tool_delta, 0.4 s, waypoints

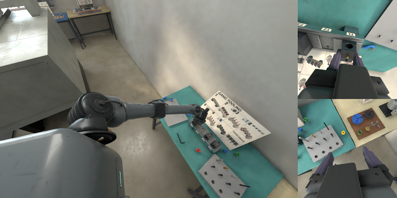R 431 696 -268, 62 79 4, 20 -11 -97, 94. L 431 839 336, 30 94 16, -48 0 88, 40. Base. Head 76 56. Camera 1801, 0 83 56, 100 0 0

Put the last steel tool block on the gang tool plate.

R500500500 L499500499500500500512 B500500500
